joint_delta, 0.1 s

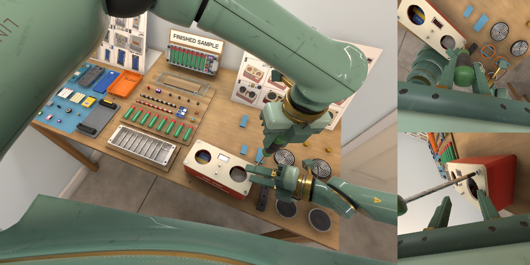R joints 52 60 -104 114 -144 -10 -78, 320 -109 104, 27 87 -42, -13 -40 -91, 49. L joints 110 -15 -114 84 132 -77 125, 352 -129 245, 1 2 -100, 20 -98 -1, 28. Torso joints 414. Base. Camera 108 11 637, 52 9 -85, 17 -98 0

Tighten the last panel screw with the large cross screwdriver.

R502499497499500502502501 L517493484498520519632491 T499 B500500500
